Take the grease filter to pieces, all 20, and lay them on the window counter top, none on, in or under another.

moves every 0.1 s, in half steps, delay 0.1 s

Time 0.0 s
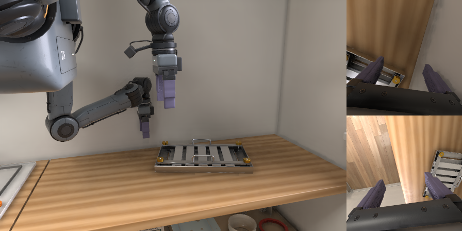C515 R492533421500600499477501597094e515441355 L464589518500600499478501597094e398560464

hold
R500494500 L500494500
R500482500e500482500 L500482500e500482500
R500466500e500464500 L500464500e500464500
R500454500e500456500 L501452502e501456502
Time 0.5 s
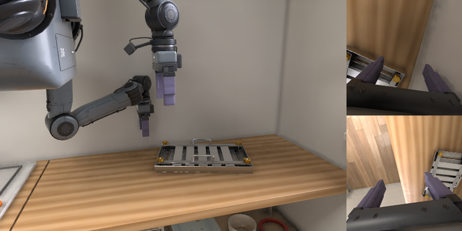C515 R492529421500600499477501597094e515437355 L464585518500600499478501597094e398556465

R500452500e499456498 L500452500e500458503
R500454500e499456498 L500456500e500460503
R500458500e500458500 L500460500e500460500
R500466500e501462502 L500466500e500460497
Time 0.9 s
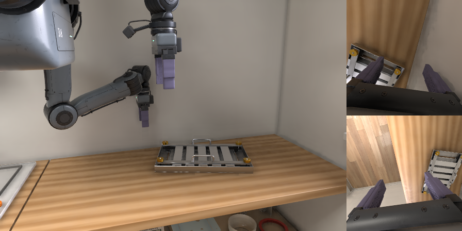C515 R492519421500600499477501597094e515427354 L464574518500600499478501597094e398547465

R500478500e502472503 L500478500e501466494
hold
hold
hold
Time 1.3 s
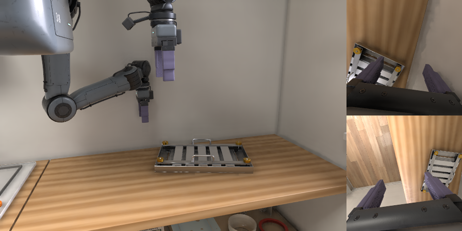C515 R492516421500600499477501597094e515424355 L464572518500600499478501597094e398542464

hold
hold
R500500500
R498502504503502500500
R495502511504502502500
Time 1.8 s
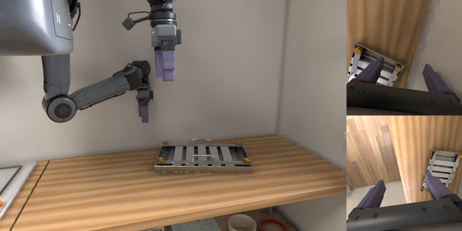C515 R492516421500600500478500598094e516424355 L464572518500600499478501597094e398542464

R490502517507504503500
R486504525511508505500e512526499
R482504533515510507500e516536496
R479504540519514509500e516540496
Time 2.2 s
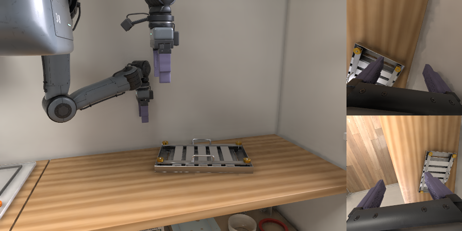C515 R489517427496600508483492598094e518429355 L464572518500600499478501597094e398542464

R477502546523516511500e516544496
R474498553524520513500e518552494
R475494557526524516500e515560494
R474490560528528519500e515566490
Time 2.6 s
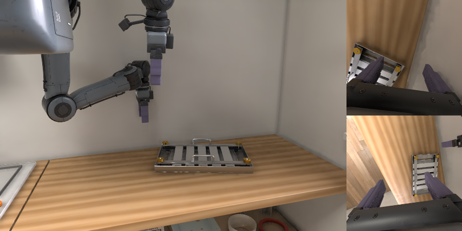C515 R483517438489596526500473596094e521441353 L464572518500600499478501597094e398542464

R477484564531532522500e513572488
R482478567530538525500e513578488
R491472566531542529500e508582487
R499468564532548534500e504588482
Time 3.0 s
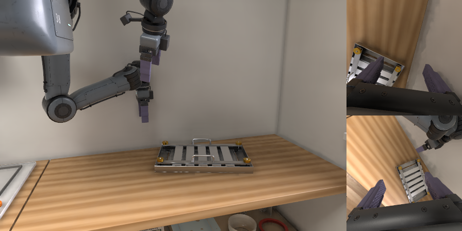C515 R479512453483584552533456583094e524457351 L464572518500600499478501597094e398542464

R512464558531552537500e499594481
R524462551531556539500e492596479
R540464545529560543500e485598476
R554468535528562546500e479598474
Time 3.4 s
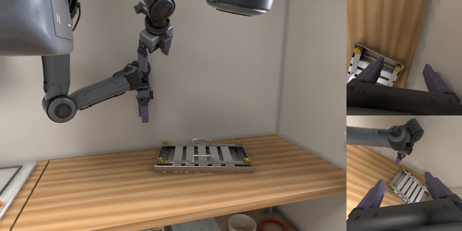C515 R485504464488565575577458549094e522478347 L464572518500600499478501597094e398542464

R570476522526566550500e473600470
R583486507526568553500e466598470
R596498493523572553500e458596469
R601514477520572555500e451592469
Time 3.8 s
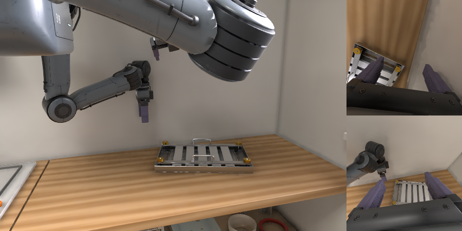C515 R503501466509548587599490495094e515499340 L464572518500600499478501597094e398542464

R604530460518574556500e446586465
R604548443517574554500e439582463
R599562429513574552500e434576463
R591576415512574551500e433568465
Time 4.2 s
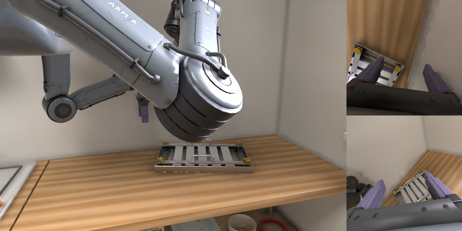C515 R526511454537548580576534444094e502517333 L464572518500600499478501597094e398542464

R581586403509574547500e432560463
R566594393507574547500e430554464
R553596386504572544500e428544465
R538600382501568539500e430538464
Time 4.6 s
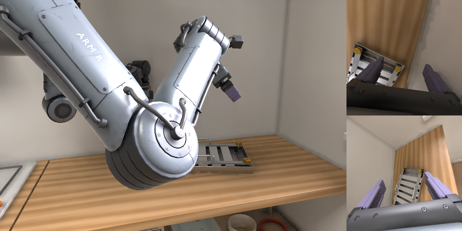C515 R541531431556561556519556419094e486530325 L464572518500600499478501597094e398542464

R523598380500566534500e434532466
R511592381498562531500e438526468
R500586384495558528500e442520470
R490578389495554523500e447514471
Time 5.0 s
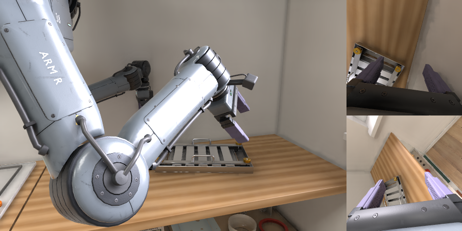C515 R544552404559576527466553423094e471536317 L464572518500600499478501597094e398542464

R482568400494548522500e453512475
R479558409493542517500e456508480
R477550420493536515500e462506481
R480540431494530512500
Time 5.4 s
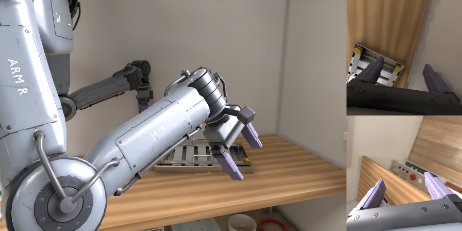C515 R539566383552585504435543438094e461538312 L464572518500600499478501597094e398542464

R480530445494526509500
R484522457495520506500
R489516471496512505500
R494508485498506504500
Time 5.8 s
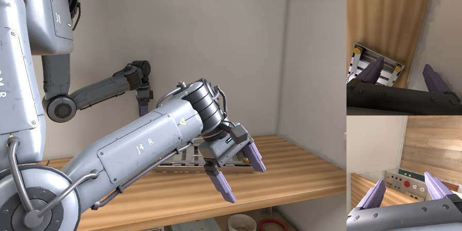C515 R536571373547588494424537447094e456538309 L464572518500600499478501597094e398542464

R498502497498502501500
hold
hold
hold
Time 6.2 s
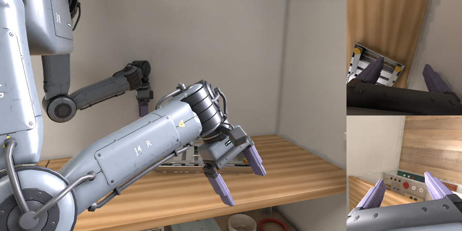C515 R535571373547588493423536448094e456538310 L464572518500600499478501597094e398542464

R498506511511520505460 L504506475500532500460
R496512525521542509460 L510512449500564500460
R492516533526552509460 L511516433500582500460
R492516537526558509500 L510516429500592500500
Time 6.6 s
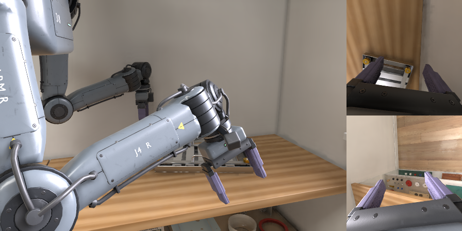C515 R534574377540591493411538475094e454541316 L466574508500600499518501598094e396542458

R493516535524560510500 L511514426500596500500
R490516534524560510460 L510512429500596500460
R492518533524562510469 L511514426500596500473
R494518533521562509500 L514518423499598498500e477492472
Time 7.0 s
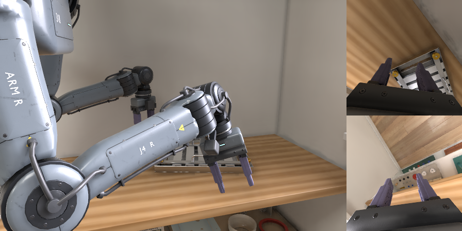C515 R533578385530595494408530525051e454542325 L468577491499600500580501559054e391541449

R494518536520564510500 L514520423497598500500e479492478
R491518539518564512500 L514518423498596501500e483492483
R490520537515562511500 L514516423500596500500
R493520535514564510500 L512518425499596498500
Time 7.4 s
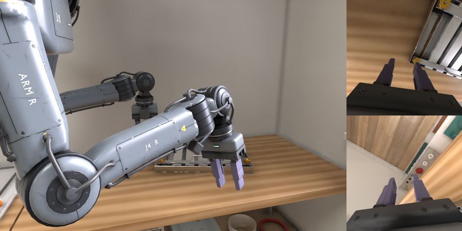C515 R531581392520598495426518565040e456542331 L470581476499600500600501497046e387540446

R494520533513564511500 L509518427499596498500
R494522536511564512500 L510520429500596500500
R493524535511564512500 L509524430500596500500
R492526530508564511500 L510526431498594501500
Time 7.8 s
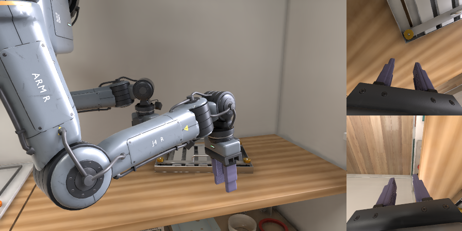C515 R530587401508600497472505596040e458542342 L472586459499600501564501423046e384538446

R491526526507560513500 L507532438498586501500
R494522522504550512500 L506532454499570498500
R495514513503528508500 L503520476499540498500
R498504504501508502500 L501506492498512501500
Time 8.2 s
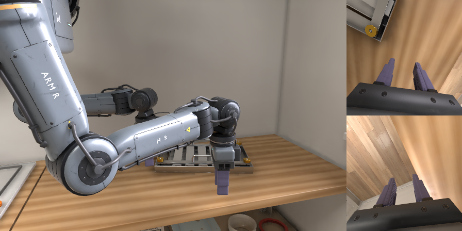C515 R528591406499600500508500600040e459541348 L473592449500600501518501402046e385539449

hold
hold
hold
B501498503
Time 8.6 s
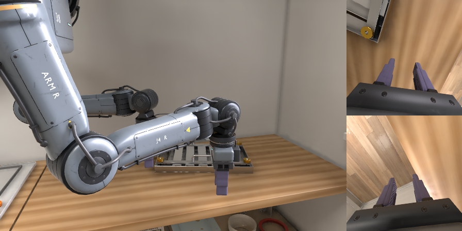C515 R528591405499600499508501600040e459541348 L473592449499600501517501402046e385539448

B503495510
B505491517
B507487523
B508483530
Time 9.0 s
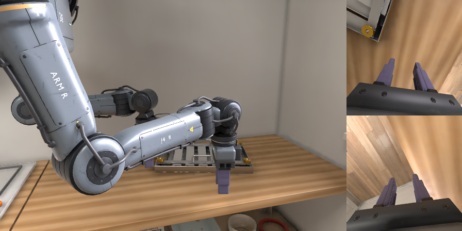C515 R530592407500600499504501600040e462541348 L473592449499600501521501402046e385539445

B510480537
B513477543
B515474548
B516471553
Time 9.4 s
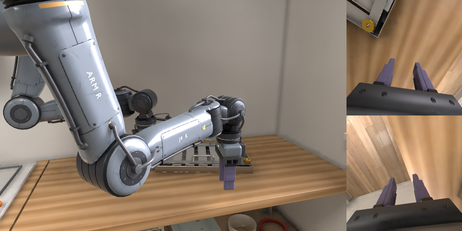C515 R535592413500600499492501600040e473541346 L473592447499600501533501406046e386539434

B518468559
B519465563
B520463567
B522462571
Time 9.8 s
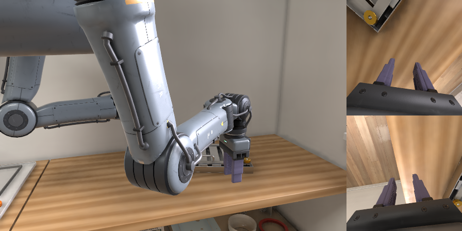C515 R541592424500600499471501596040e497541345 L474592444499600500552501415046e393539411

R500500500 B524460574
B524459577
B525458579
B525457581
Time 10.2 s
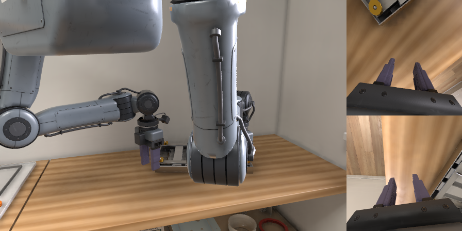C515 R546592438500600499449501586040e522541351 L476592442499600500571501429046e405539391

B526456582
B526456583
B526456582
B525457581
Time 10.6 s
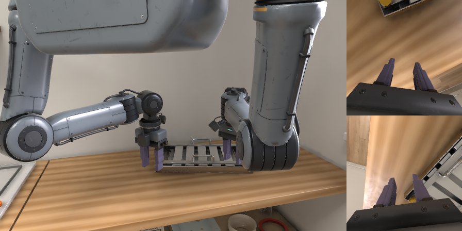C515 R547592454500600499429501571040e545541364 L478592440499600500586501450046e422539372

B525457580
B525458579
B524459576
B523461573
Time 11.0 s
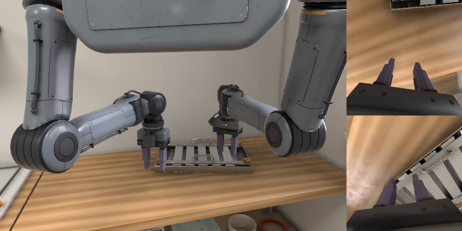C515 R545592467500600499416501554040e560541376 L480592439499600500595501469046e438539362

B521463569
B520465565
B519467561
B517469557
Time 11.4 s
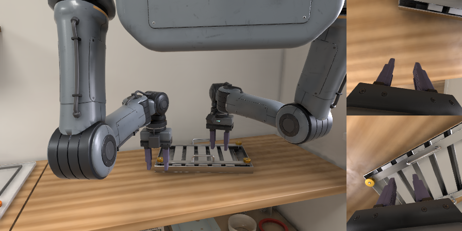C515 R539592480501600499406501533040e577541399 L483592438499600499600501492046e462539352

B515472551
B513475545
B512478540
B510482533
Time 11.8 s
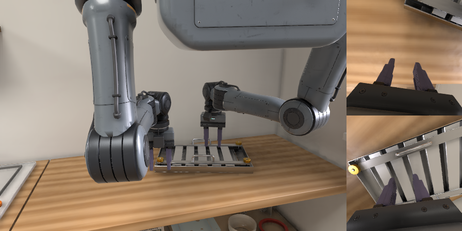C515 R534592488501600499402501519040e583541412 L485592438499600499600501507046e477539350

B508486527
L499500498 B505489520
B503492514
B502496507
